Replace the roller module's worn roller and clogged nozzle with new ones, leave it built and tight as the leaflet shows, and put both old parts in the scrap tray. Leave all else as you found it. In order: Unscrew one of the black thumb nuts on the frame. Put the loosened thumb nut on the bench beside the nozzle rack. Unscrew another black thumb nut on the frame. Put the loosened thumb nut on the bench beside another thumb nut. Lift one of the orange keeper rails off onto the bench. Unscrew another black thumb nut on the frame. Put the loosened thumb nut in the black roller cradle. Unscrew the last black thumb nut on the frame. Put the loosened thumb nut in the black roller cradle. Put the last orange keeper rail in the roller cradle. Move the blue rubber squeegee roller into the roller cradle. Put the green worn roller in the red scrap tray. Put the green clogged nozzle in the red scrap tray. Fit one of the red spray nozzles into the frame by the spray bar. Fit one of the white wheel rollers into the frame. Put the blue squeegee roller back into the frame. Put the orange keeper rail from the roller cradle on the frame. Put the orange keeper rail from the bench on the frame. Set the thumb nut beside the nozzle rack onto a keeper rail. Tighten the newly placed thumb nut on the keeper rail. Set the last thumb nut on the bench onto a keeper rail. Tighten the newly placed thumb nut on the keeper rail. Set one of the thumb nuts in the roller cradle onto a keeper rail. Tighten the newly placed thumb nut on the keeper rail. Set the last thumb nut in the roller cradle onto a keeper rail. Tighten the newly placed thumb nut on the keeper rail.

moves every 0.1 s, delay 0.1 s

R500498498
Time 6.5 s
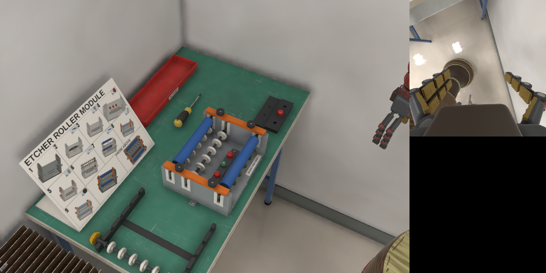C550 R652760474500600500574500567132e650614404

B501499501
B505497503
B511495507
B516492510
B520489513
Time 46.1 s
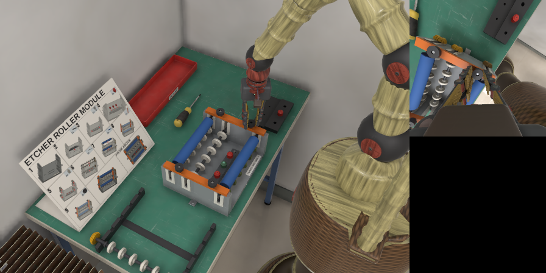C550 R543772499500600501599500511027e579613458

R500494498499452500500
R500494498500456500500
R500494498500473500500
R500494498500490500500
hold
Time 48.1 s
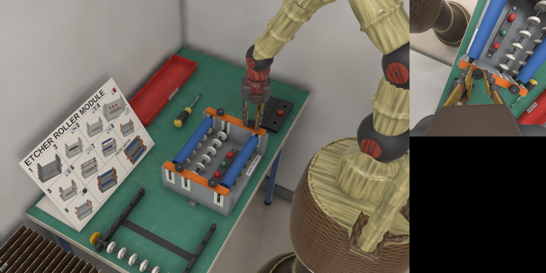C550 R542772499500600499400500492027e579613459

R501495499500469500500
R501495499500489500500
hold
hold
R500497499500500500515
R500498499
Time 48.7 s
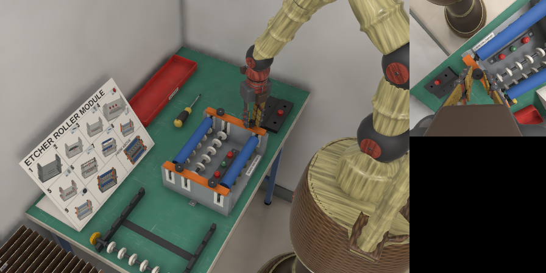C550 R542772499500600499410500456027e579613459

hold
R500499499500504500500
R501499499500522500500
R501499499500542500500
R501499499500552500500
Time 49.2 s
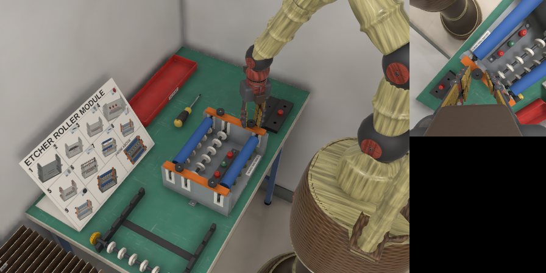C550 R542772499500600500402500478042e579613459

R501499499500554500500
R502499499500554500500
R501498499500553500500
R501498499500553500500
R501499499500554500500
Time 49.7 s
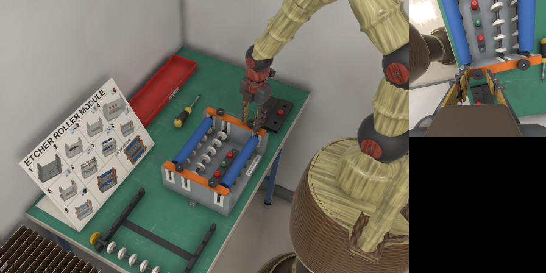C550 R542772499500600500429500571042e579613459

R501499499500554500500
R501498500500553500500
R501498500500553500500
R501499499500554500500
R501499499500554500500
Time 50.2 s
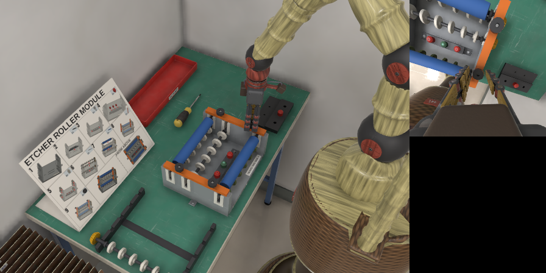C550 R543772499500600500523500597042e579613459

R501498499500553500500
R501498500500553500500
R501498500500554500500
R501499499500554500500
R501499499500553500500
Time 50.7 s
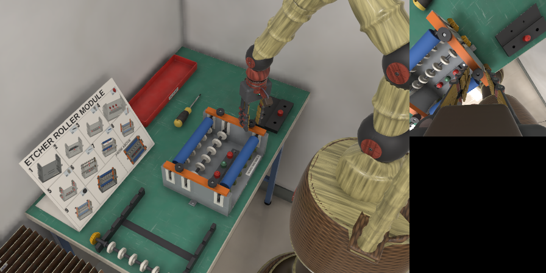C550 R543772499500600500595500532042e579613459

R501499499500553500500
R500498500500554500500
R500498499500554500500
R501498499501553500500
R501499499501553500500
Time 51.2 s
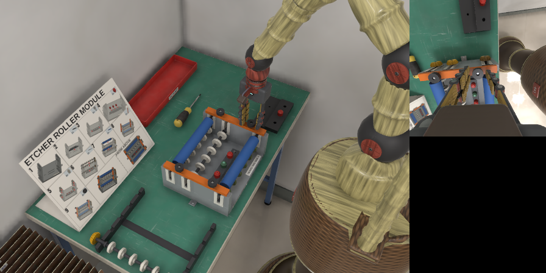C550 R542772498501600500583500444042e579614459

R501499499500553500500
R501498499500554500500
R501498500500554500500
R501498500500553501500
R501499500500550500500
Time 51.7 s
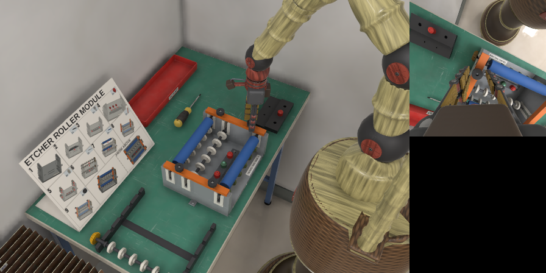C550 R542772499501600500487500401042e579613459

R501499499500531500500
R500499499501511500500
hold
R501498499500499500476
hold
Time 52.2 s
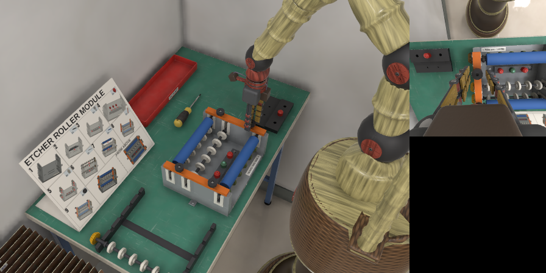C550 R542772499501600500451500413042e579613459

hold
hold
hold
hold
hold
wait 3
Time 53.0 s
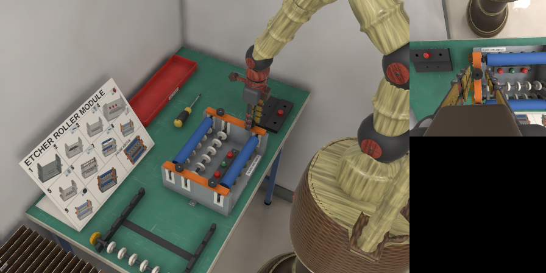C550 R542772499501600500452500412034e579613459

hold
hold
hold
hold
hold
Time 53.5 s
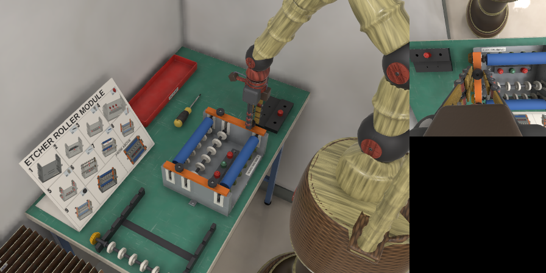C550 R542772499501600500452500412027e579613459

hold
R500496499
R500494499500497500500
R500494499500481500500
R500493499500462500500
R500493499500454500500
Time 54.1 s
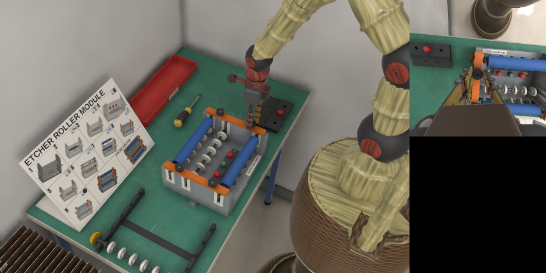C550 R542772499501600500470500405027e579613459

R500493499500453500500
R500493499500452500500
R500494499500452501500
R500494499500453501500
R500494499500453500500
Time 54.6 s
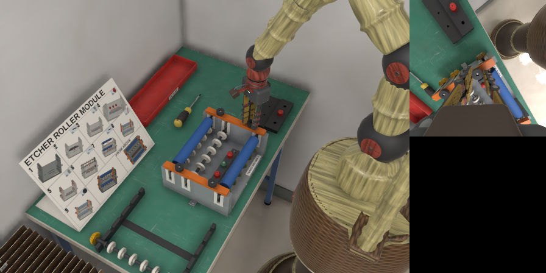C550 R542772499501600500556500417027e579613458

R500494499500452500500
R500494499500452500500
R500494499500452500500
R500494499500453500500
R499494499500453500500
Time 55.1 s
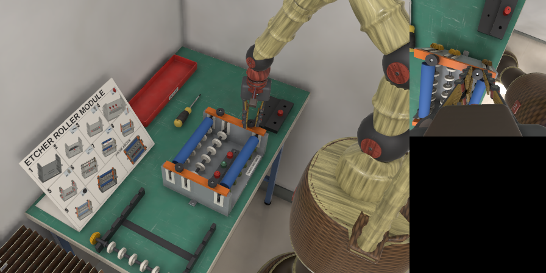C550 R543772499500600501600500493027e579613458

R499494498500452500500
R499494498500452500500
R499494498500456500500
R500496498500473500500
R500499498500490500500
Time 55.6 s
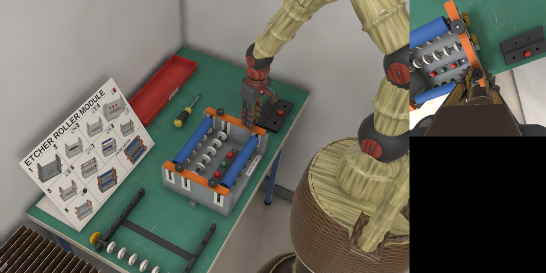C550 R543770499500600501572499569027e580613458

hold
hold
R500495498
R500490498
R500487498
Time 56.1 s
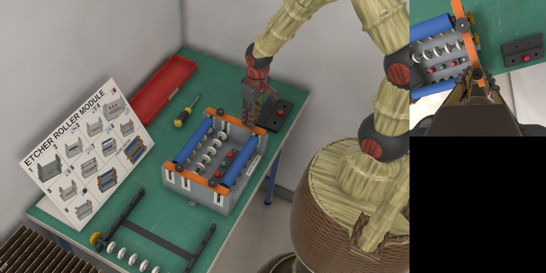C550 R542769499500600501569499572027e580612458

R502488499499502500500
R502493511499508500500
R500498524500514500500
R498501530500517500500
R498501530500517500500
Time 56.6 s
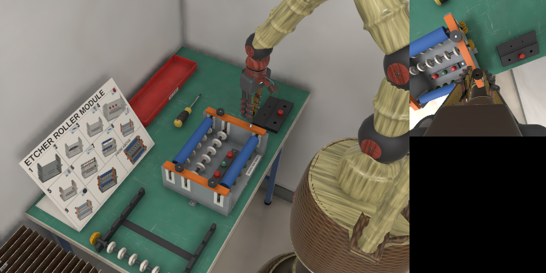C550 R542766504500600500577500564027e581611458

R499500528501517500500
R499500527501517500500
R499499527501517500500
R498501527501517500500
R496510525501518500500
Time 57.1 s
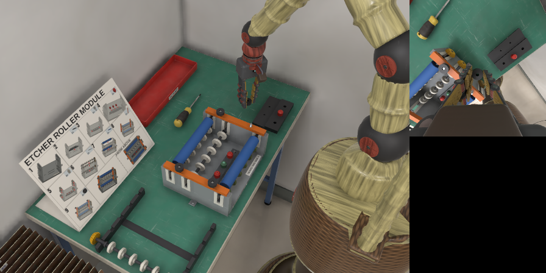C550 R541767520500600500593500536027e579616468

R495520521501518500500
R495525519501517500500
R495526519501517500500
R495526519501518501500
R495525517501518501500
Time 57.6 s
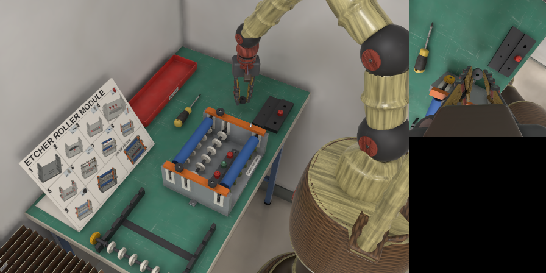C550 R537779534501600500600499500027e574626480

R497525509501517500500
R499525502501516500500
R500525498501516501500
R501525497500517501500
R501525498500517500500
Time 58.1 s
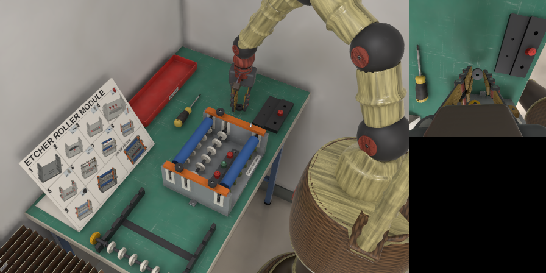C550 R536794538500600500595500468027e569637488

R501524499501515500500
R501514499501509500500
hold
hold
hold
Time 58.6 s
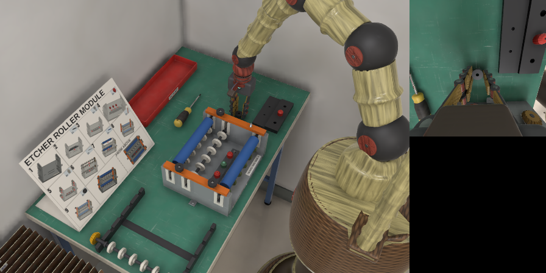C550 R536803538501600500588499452027e567644492

hold
hold
hold
R499498499
hold
